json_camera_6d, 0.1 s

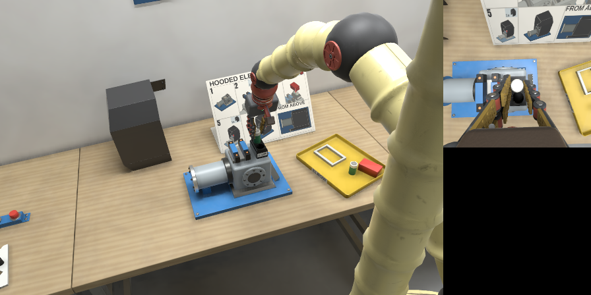R 120 -60 1217, 0 50 86, 96 -24 15, 25. Base. Camera 969, -9 -76 -64
{"arm": {"position": [0.120, -0.060, 1.217], "rotation": [-0.282, -0.829, 0.482, 0.959, -0.241, 0.146], "gripper": 0.025}, "base": [0.000, 0.000, 0.000]}

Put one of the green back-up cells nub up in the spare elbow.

{"arm": {"position": [0.121, -0.055, 1.221], "rotation": [-0.282, -0.829, 0.483, 0.959, -0.241, 0.147], "gripper": 0.016}, "base": [0.000, 0.000, 0.000]}
